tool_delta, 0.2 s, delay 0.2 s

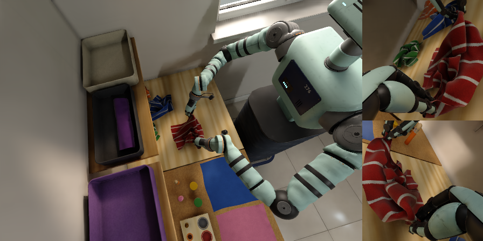R -2 857 414, 0 100 0, -66 0 -75, 0, tips 15 34 105, 18 49 105, 5 42 107. L 43 857 224, -1 100 -1, 94 0 -34, 0, tips 14 -34 106, 19 -42 105, 4 -38 106. Base. Camera 955, -6 92 40, 100 7 0

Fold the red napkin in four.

R502493450500500500500t500514495i500494498m499493496 L504508449500501507501t500482494i498510496m500504498 B500500500
